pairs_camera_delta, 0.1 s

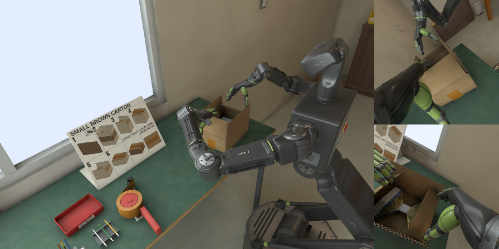R 275 -126 1457, -11 91 39, -78 -33 54, 96, tips 15 -12 123, 21 106 124, 4 106 125, -12 107 122, -28 101 104. L 110 18 1336, 21 67 71, -59 67 -45, 96, tips 15 36 106, 21 -130 108, 4 -132 108, -12 -130 104, -31 -125 83. Base. Camera 942, -6 -81 -58

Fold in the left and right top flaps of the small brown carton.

R: position x=+27 y=-23 z=-19 rotation rx=+1.5 ry=+0.7 rz=-1.1 thumb thumb_x=+0 thumb_y=+0 thumb_z=+0 index index_x=+0 index_y=+0 index_z=+0 middle middle_x=+0 middle_y=+0 middle_z=+0 ring ring_x=+0 ring_y=-1 ring_z=+0 little little_x=-1 little_y=+2 little_z=-2 | L: position x=+9 y=-36 z=+6 rotation rx=-1.2 ry=-0.4 rz=+0.8 thumb thumb_x=+0 thumb_y=+0 thumb_z=+0 index index_x=+0 index_y=+0 index_z=-1 middle middle_x=+0 middle_y=+1 middle_z=+1 little little_x=+0 little_y=+1 little_z=+1 | base forward=+0 left=+0 turn_left=+0.0
